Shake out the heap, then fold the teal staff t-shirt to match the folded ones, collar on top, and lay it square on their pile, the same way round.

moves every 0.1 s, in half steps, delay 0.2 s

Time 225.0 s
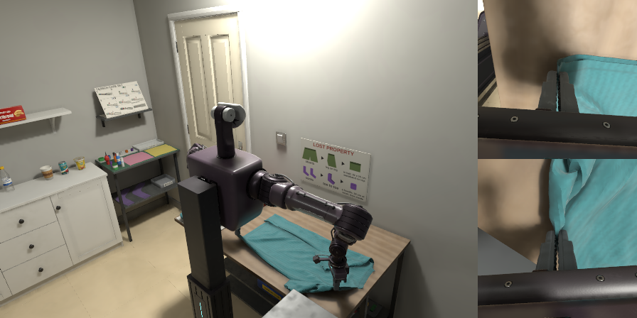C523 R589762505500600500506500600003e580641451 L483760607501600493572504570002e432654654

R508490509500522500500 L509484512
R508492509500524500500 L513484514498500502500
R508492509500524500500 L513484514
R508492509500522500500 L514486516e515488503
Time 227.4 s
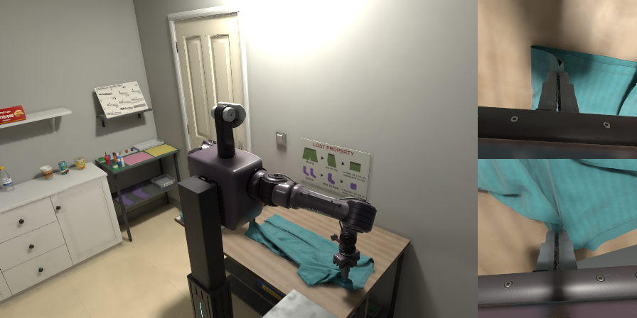C523 R603761519500600500590500543003e588644463 L505757629491598482570519569002e450651656

R504506507500522500500 L508514510498500502500
R504508507500522498500 L508518510497500503500
R504510507500524498500 L508520510497500503500
R504510507500524500500 L508520510497500503500
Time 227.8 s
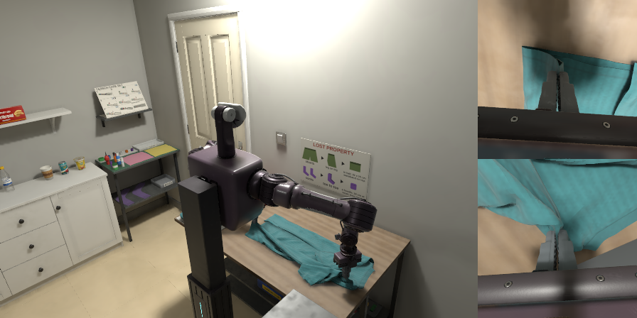C523 R604763521500600500596500526003e590645465 L508761631489597480570522568002e455653655

R504512507500522500500 L506520509
R503512505500522500500 L506522507498500502500
R503512503500520500500 L506520507498500502500
R501510504500518500500 L503518505498500502500
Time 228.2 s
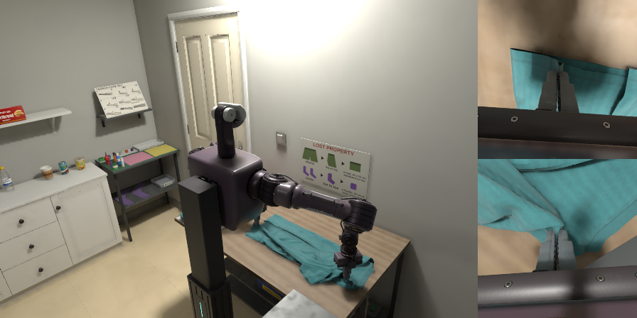C523 R606766523500600500600500509003e591647468 L510766633487597478569525567002e459656653

R499506504502512500500 L501514504
R500502502502508498500 L500508502498500500500
R498500498500504498500
hold
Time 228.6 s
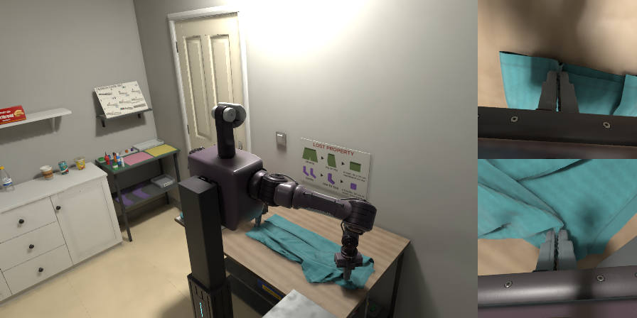C523 R606768523500600501600500499003e591648469 L511769634485596476569527567002e462658652

hold
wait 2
R495500497
R493504495
R492504493
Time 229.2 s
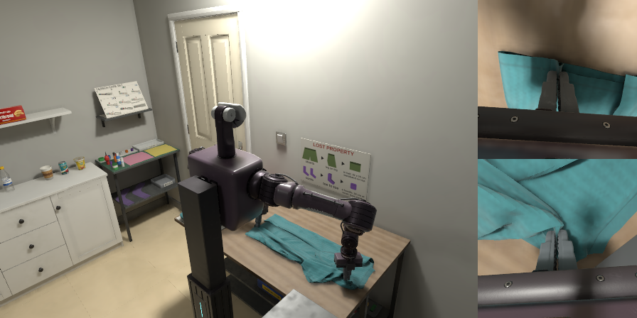C523 R606768523500600500600500499003e591648469 L511769634485596476569527567002e462658652

R492504493500500500525
hold
hold
hold
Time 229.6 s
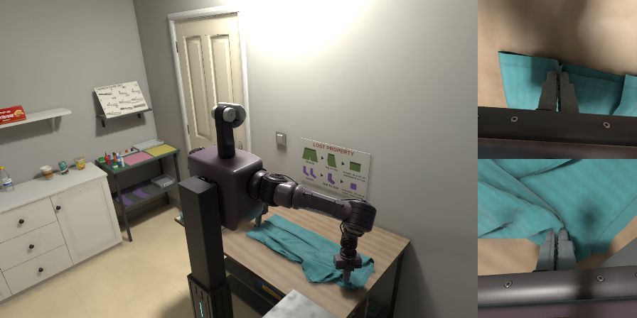C523 R605769522500600500600500499003e591649469 L511769634485596476569527567002e462658652

hold
R498498498
hold
hold
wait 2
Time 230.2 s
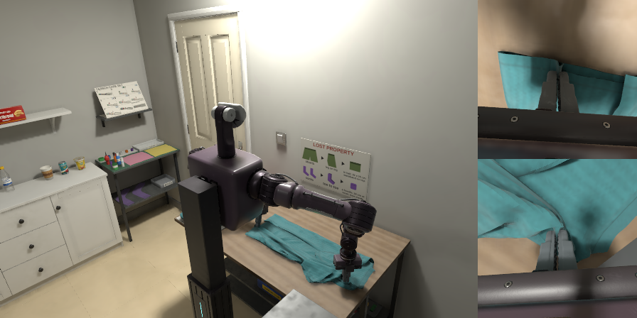C523 R605769522500600500600500499016e591648469 L511769634485596476569527567002e462658652

hold
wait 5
R500488498
R500476498
R502458498
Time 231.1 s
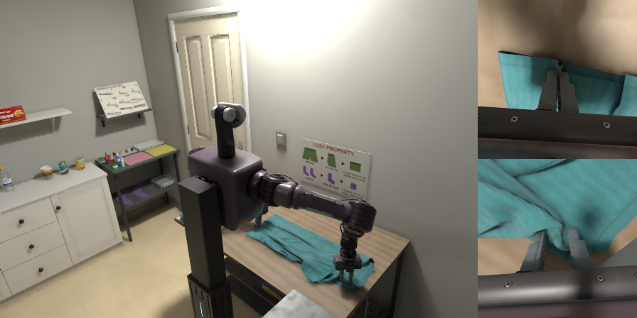C523 R605769522500600500600500499028e591648468 L511769634485596476569527567002e462658652

R501446496
R499450496
R493460497500498500516
R483470497500496500500
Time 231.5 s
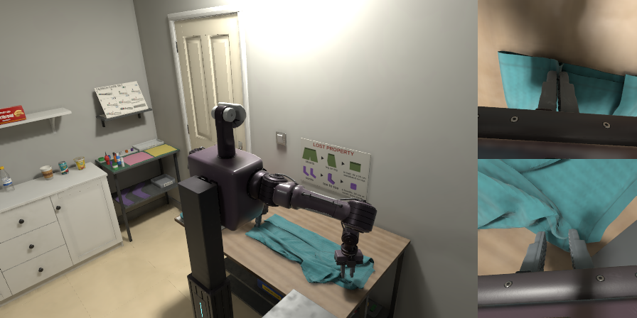C523 R606760521500600500600500499028e588645463 L511769634485596476569527567002e462658652

R469476496498496500500
R452482494498496500500
R437486493500494500500
R425488491500494500500
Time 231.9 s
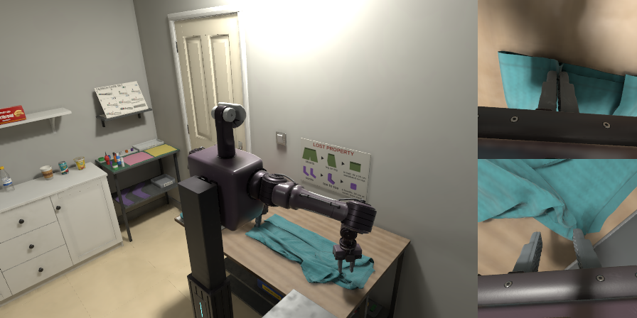C523 R601754521500600500600500501044e586643459 L511769634485596476569527567002e462658652

R412490490500494500500
R410494490500496500500
R419496493500496500500
R440498494
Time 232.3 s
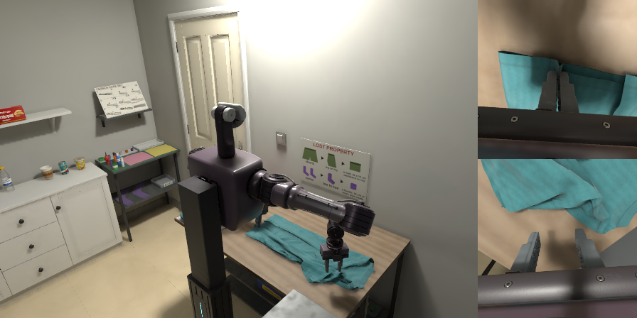C523 R584751519500600500600500506044e583642455 L511769634485596476569527567002e462658652

R461498498
R480498500
hold
hold
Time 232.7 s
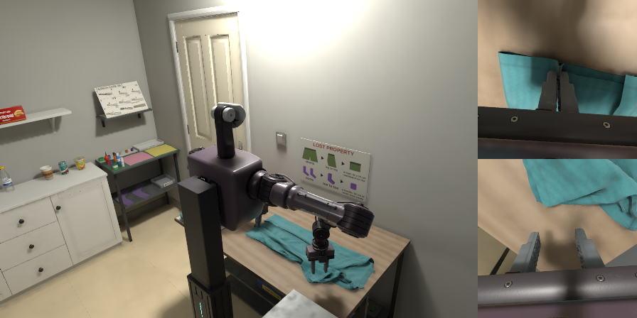C523 R572751518500600500600500507044e583643455 L511769634485596476569527567002e462658652

hold
R495502503500498500497
R492508510500496500500
R488516519500492500500
R483524528500488500500e531514542
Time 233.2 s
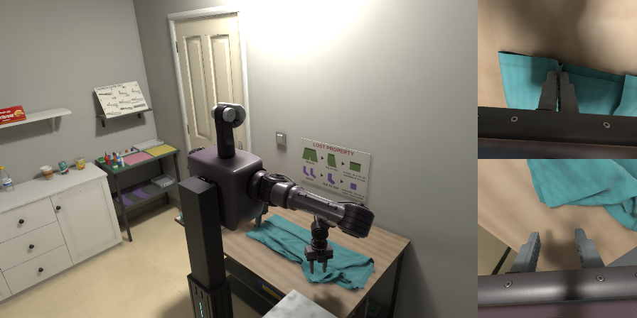C523 R572752518500600500600500508044e584643456 L511769634485596476569527567002e462658652

R482532530500486500500e532518555
R484538530500484500500
R484542520500486500500
R488542513502488500500
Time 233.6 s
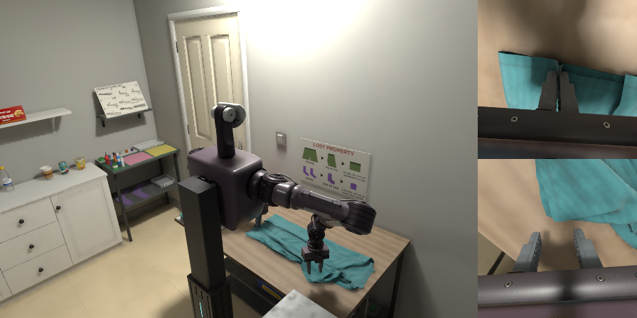C523 R569758525500600500598500517041e590648467 L511769634485596476569527567002e462658652

R491542508502492500500
R495538505
R497526503
R498514500
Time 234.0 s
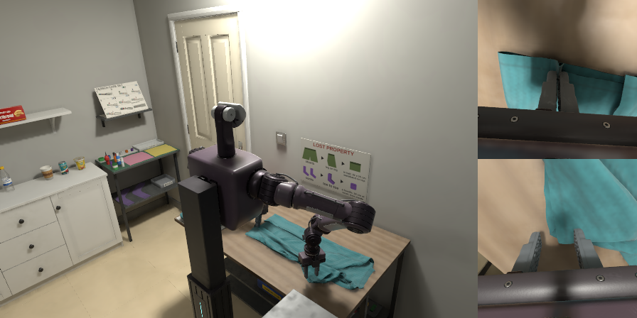C523 R567768528500600500597500525041e592653473 L511769634485596476569527567002e462658652

R500506500
hold
hold
hold
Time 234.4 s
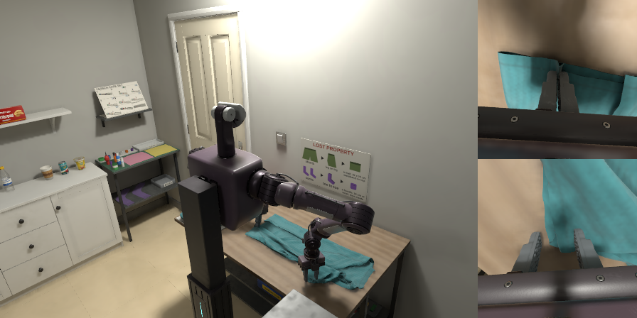C523 R567771528500600500597500525041e592654474 L511769634485596476569527567002e462658652

R498502498
R498504498
R498504498
R498504498500500500492
hold
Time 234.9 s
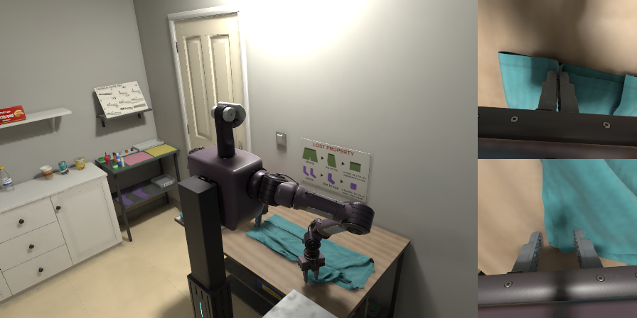C523 R567772528500600500597500525041e592654474 L511769634485596476569527567002e462658652

R498500500
R498500500
hold
R498502498
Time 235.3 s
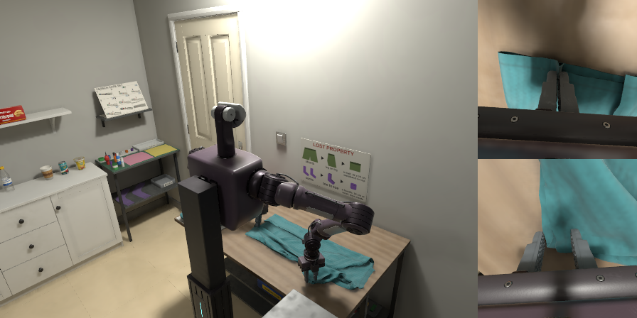C523 R567772528500600500597500525033e592654474 L511769634485596476569527567002e462658652

R498504498
R498506498
hold
hold
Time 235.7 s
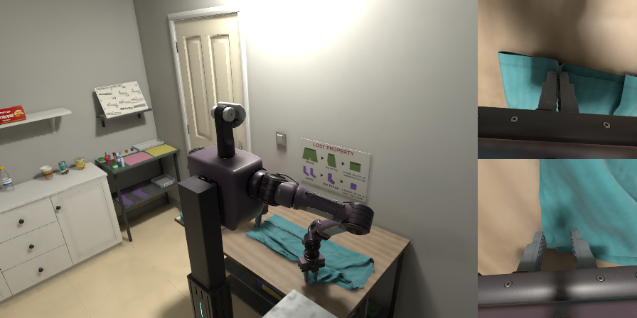C523 R567773528500600500597500525033e592655475 L511769634485596476569527567002e462658652

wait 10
R498502500
hold
R498504498
hold
R498504498500500500490
R498504500500500500490
R498502498500500502490
hold
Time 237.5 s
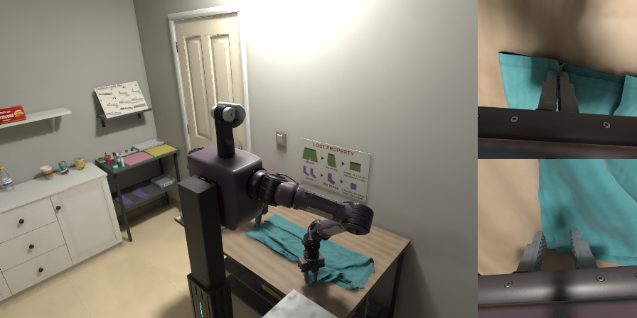C523 R567773528501600500597499525033e592655475 L511769634485596476569527567002e462658652

R498504498500500500490
R498504498500500500490
R495504497
R495504497498500502503
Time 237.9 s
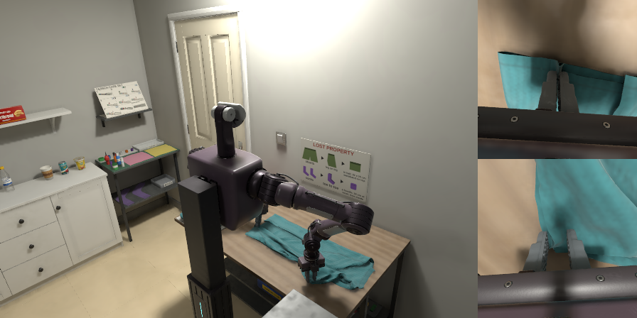C523 R567773528501600500597499525014e592655475 L511769634485596476569527567002e462658652

R495504497498500502494
hold
hold
R500504498500500500492
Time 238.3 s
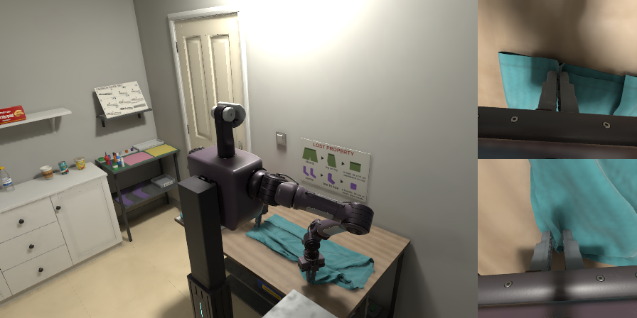C523 R567773528500600500597500525015e592655475 L511769634485596476569527567002e462658652

hold
hold
R498504498500500502495
hold
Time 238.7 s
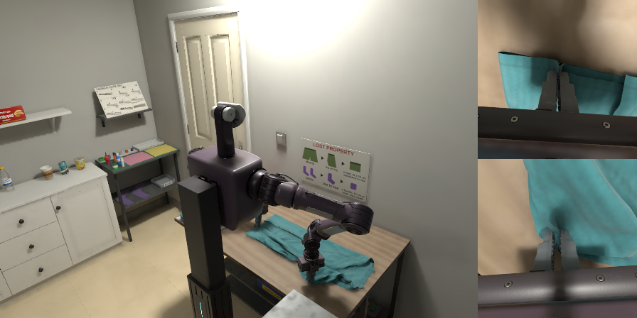C523 R567773528500600500597500525008e592655475 L511769634485596476569527567002e462658652

hold
hold
hold
hold
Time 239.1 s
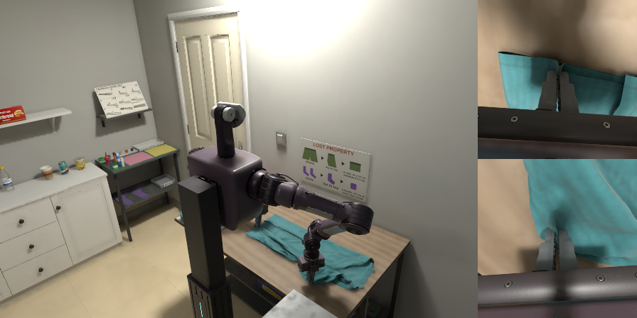C523 R567773528500600500597500525004e592655475 L511769634485596476569527567002e462658652

R500506498
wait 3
R500494498
R500486498500498500500
R502472502502494498500
R505456505502490498500
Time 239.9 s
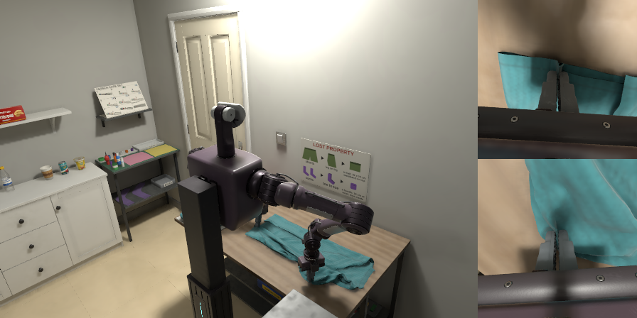C523 R567772528500600500597501526004e592654474 L511770634485596476569527567002e462658652

R510446508500488500500
R513444514500486500500
R518450517500486500500
R520458518498484500500
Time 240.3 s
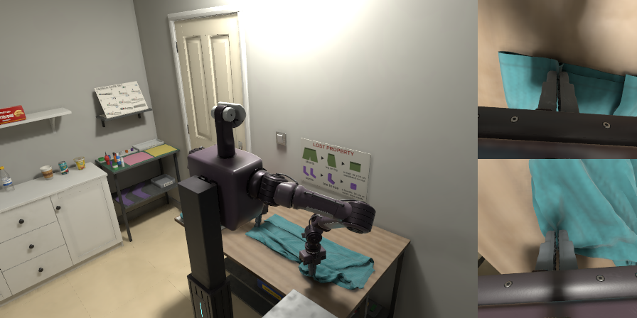C523 R569761530500600501594499534004e592650471 L511769634485596476569527567002e462658652

R528462525500482500500
R533464532500480500500
R538468535500478498500
R539472539500478498500e515488534
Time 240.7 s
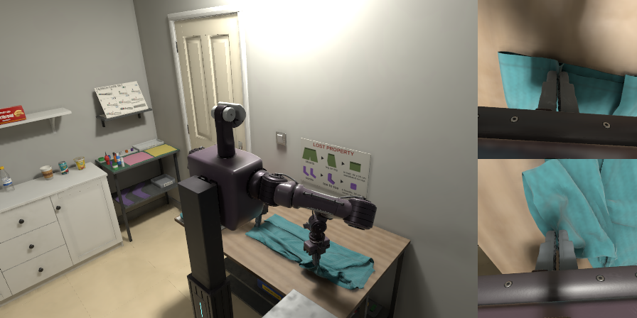C523 R576752536500600501588500547004e593647472 L511769634485596476569527567002e462658652

R539480541500478500500
R539486541500478500500
R537494537498480502500
R534502534497480505500
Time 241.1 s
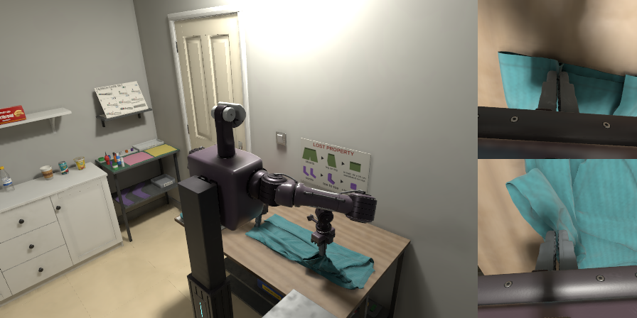C523 R585747545500600501579500561004e595645479 L511769634485596476569527567002e462658652

R534510534497480505500
R534514534495480505500
R531520532495480505500
R529524533495480505500
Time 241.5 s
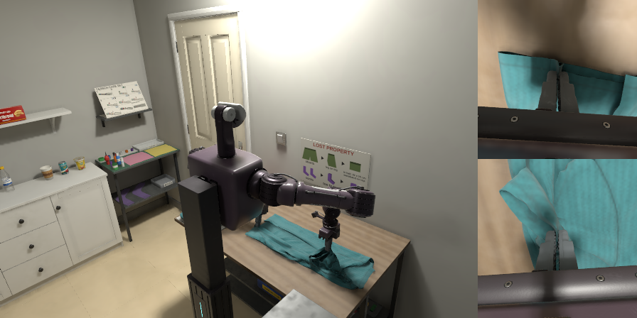C523 R593749552496600497569505573004e598646489 L511769634485596476569527567002e462658652

R529526529495482505500
R526528527495484507500
R524536526495484507500e496516566
R521542524495484507500e493518571
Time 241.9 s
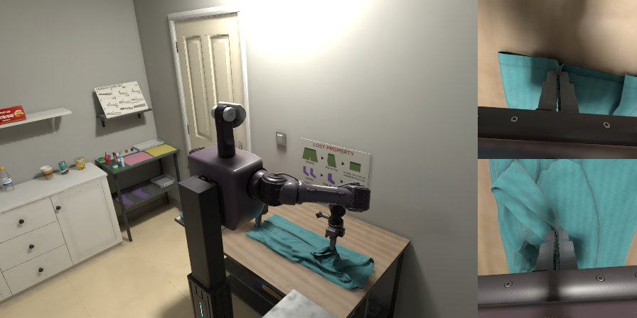C523 R600756559491599492557512581004e598649501 L511769634485596476569527567002e462658652

R519542521495486507500
R514540516495490507500
R508528510497492505500
R503516505
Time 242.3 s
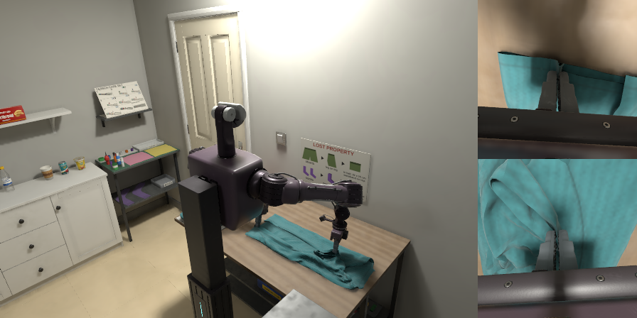C523 R605765564486598487548518586004e596654515 L511769634485596476569527567002e462658652

R500506500500498500500
hold
R498498498
hold
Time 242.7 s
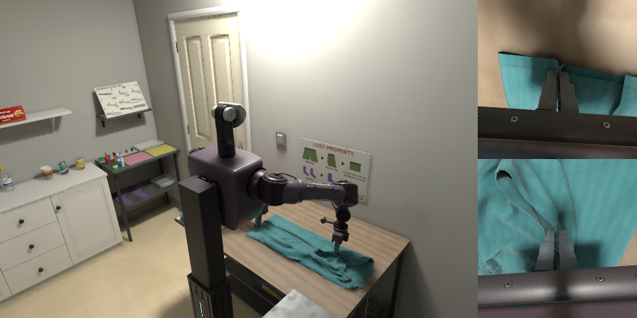C523 R606768565485598486546519587004e595656518 L511769634485596476569527567002e462658652

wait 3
R498492498500500502500 L498496498
R498482498502502502500 L495492497
R497468497503504503500 L495486495502500498500
R496456493503506505500 L492480493503500497500
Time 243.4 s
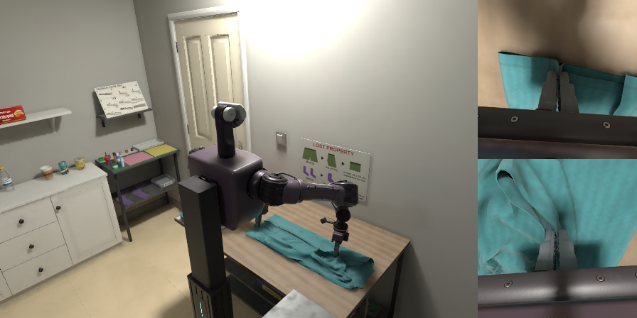C523 R606767565485598486546519587004e596655517 L511769634485596476569527567002e461657653

R492446490506508507500 L490478492503500497500
R489442488506508509500 L490476490503498497500
R486444484506508509500 L488476490503498497500
R485446485506508509500 L487478488502500498500
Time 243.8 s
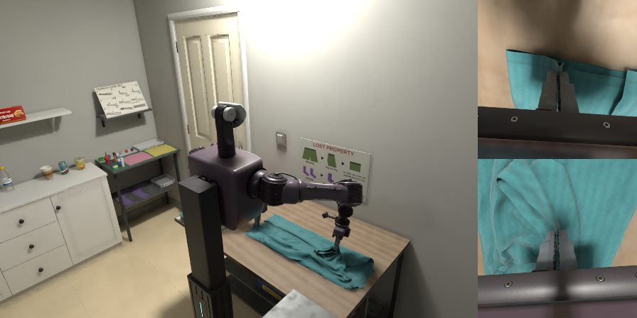C523 R605757564480598491550518585004e598650508 L510765633487597478570524568002e457655654

R482450483506508507500 L487478488503502495500
R480452482505508505500 L487478486503500495500
R474454475505510505500 L485480485503500497500
R469456470505510505500e497482449 L483480485503500497500
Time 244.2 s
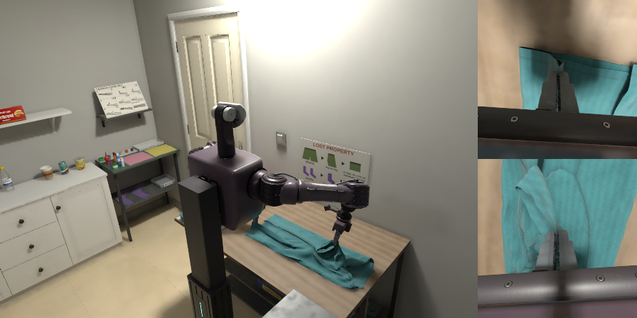C523 R602745560475597497554517583004e599645497 L507760631490598481570520568002e451652655

R464458467505508505500e493478446 L483480485503500497500
R462462465505508503500e490486445 L483482485503500497500
R462468465505508503500 L483486485503500495500
R462474463505508505500 L482488483503500495500
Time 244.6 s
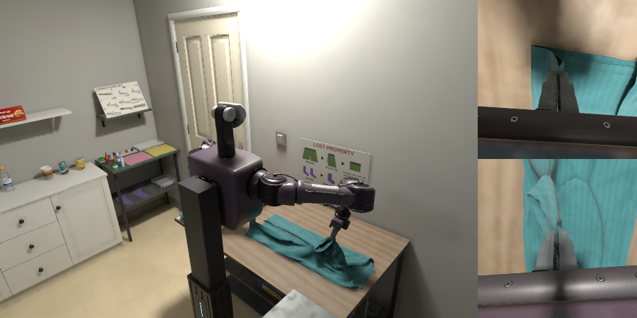C523 R595736554472596503559515579004e597641483 L504756627493598484571517569002e447651656

R462478463505508505500 L482490483503500497500
R459482462505508503500 L482492481503500497500
R459486462507508503500 L479494480503500497500e486492501
R457486460507508503500 L477494480503500495500
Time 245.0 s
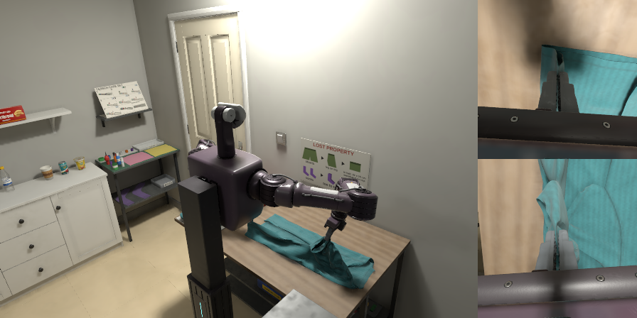C523 R587730546470595509564514576004e592641469 L501753624496599486571513569002e442650656

R456488458507510503500 L480496482503500495500
R457490460507510503500 L477498480503500497500
R457494460505508503500 L480498482503500497500
R457498460505508503500 L480498482503500495500
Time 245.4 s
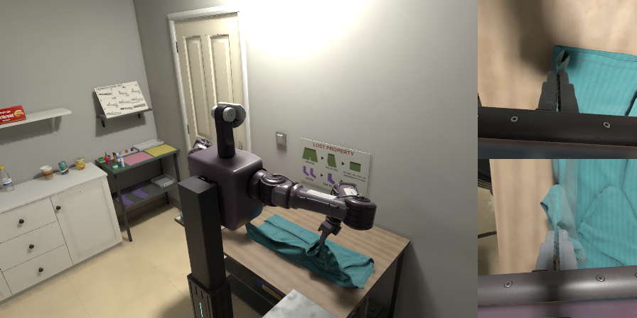C523 R577728537469594516569511572004e583639455 L496752620499599489571509570002e438649656

R459504462505508503500 L480502482503500495500
R459508462504506501500 L480504482505500495500
R459512462504506501500 L482506483
R459518462504508501500 L482508483503500497500
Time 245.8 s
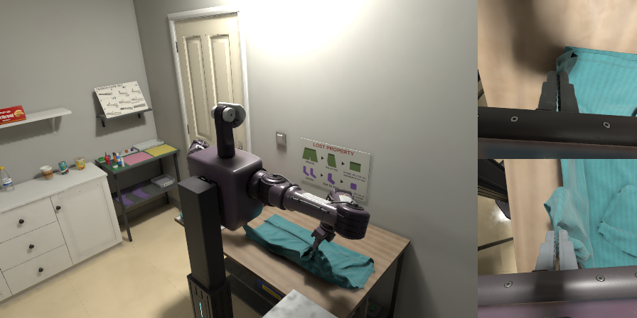C523 R568728528468592521573510568004e573638445 L492753616502600492572505570002e433650655

R464520467504508499500 L482508483503500497500
R469518472504506499500 L485508487503500497500
R479512480502504500500 L488506490502500498500
R485508489 L492504493
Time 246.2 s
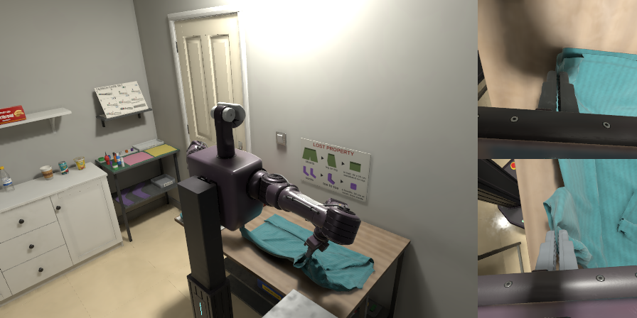C523 R560732520469592526576508564004e564635438 L489754612504600494572501570002e431651654

R493504495
L498500500
hold
hold
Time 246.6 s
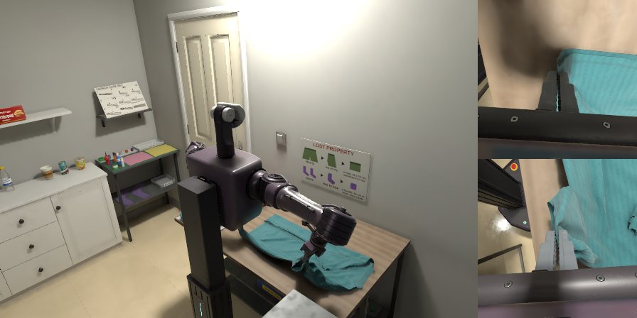C523 R558734518470592526577507563004e563634437 L487755611504600495572501570002e431652654

hold
hold
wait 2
R498498498502502500500
hold
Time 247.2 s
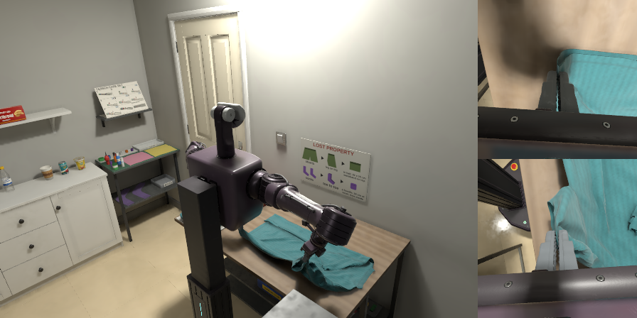C523 R558734518470592526577507563004e563634437 L487755611504600495572501570002e431652654

R500498502500500500500 L500498500
R506496507 L500498502
R515494513498498500500 L506496507
R523492522498496500500 L511492512498500500500
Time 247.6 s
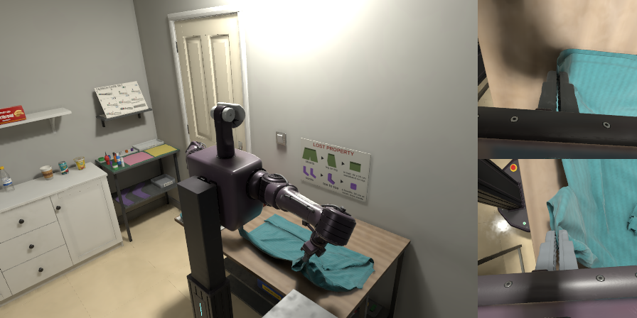C523 R559734519470591527577507563004e563634437 L488755611504600495572501570002e431652654

R529490531498494498500 L514492516497500503500
R531490532496494499500 L514492517
R534490536496494499500 L516494517498500502500
R537492537498494498500 L516494517497500503500e523490503
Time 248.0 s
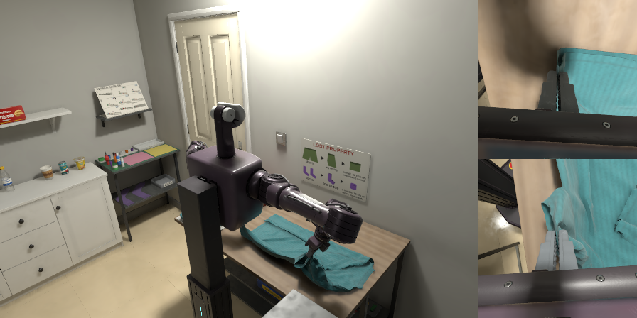C523 R565732525469592523575509566004e571637443 L491754615503600493572503570002e432651655

R536496535496492499500 L516496519497500503500
R534498534496492499500 L516498517497500503500
R534502536495492497500 L516500517497500503500
R536504535495492495500 L516502519497500503500
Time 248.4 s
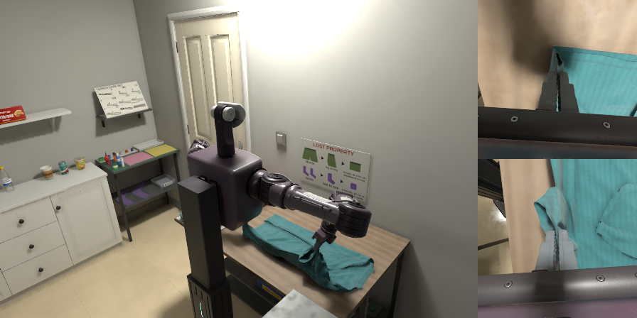C523 R574731533468593519571510570004e581639453 L495753619500600490572507570002e436649656

R536506535493492495500 L516502517497500505500
R537510537493492497500e538502562 L516502517497500505500
R537512537495492497500 L518504517497500503500
R534512536495492495500 L516506517497500503500
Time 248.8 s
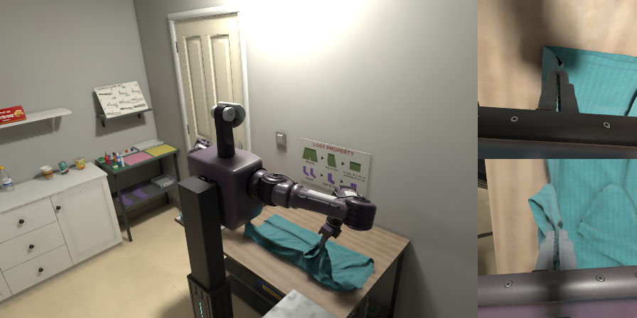C523 R582733541469594512566512574004e590641465 L499754623497599488571511569002e441649656

R531514532493492495500 L514506516497500503500
R531516530493492497500 L514506516497500503500
R531520530495492497500 L514508516497500503500
R531526530495490495500 L515512513497500503500
